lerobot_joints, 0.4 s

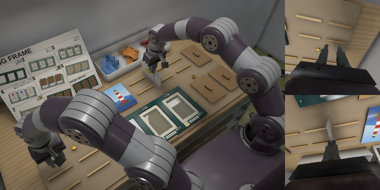R joints -9 39 17 67 -2 48 9, 590 -113 101, 16 0 -99, -2 100 0, 1. L joints 34 30 7 96 0 47 -33, 411 427 112, -1 0 -100, -2 100 0, 30. Torso joints 653. Base. Camera -20 348 849, 53 -35 -78, -57 -82 -2
{"right_j1.pos": -8.7, "right_j2.pos": 39.2, "right_j3.pos": 16.5, "right_j4.pos": 67.1, "right_j5.pos": -1.9, "right_j6.pos": 47.8, "right_j7.pos": 8.8, "right_grip.pos": 1, "left_j1.pos": 34.1, "left_j2.pos": 30.2, "left_j3.pos": 7.4, "left_j4.pos": 95.8, "left_j5.pos": -0.2, "left_j6.pos": 47.0, "left_j7.pos": -32.9, "left_grip.pos": 31, "t1.pos": 652.8, "forward.pos": 0.0, "left.pos": 0.0, "turn_left.pos": 0.0}

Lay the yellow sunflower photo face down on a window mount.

{"right_j1.pos": -8.9, "right_j2.pos": 35.6, "right_j3.pos": 16.5, "right_j4.pos": 69.4, "right_j5.pos": -1.8, "right_j6.pos": 49.0, "right_j7.pos": 8.9, "right_grip.pos": 0, "left_j1.pos": 34.1, "left_j2.pos": 30.1, "left_j3.pos": 7.4, "left_j4.pos": 95.9, "left_j5.pos": -0.2, "left_j6.pos": 46.9, "left_j7.pos": -32.9, "left_grip.pos": 31, "t1.pos": 652.7, "forward.pos": 0.0, "left.pos": 0.1, "turn_left.pos": 0.0}
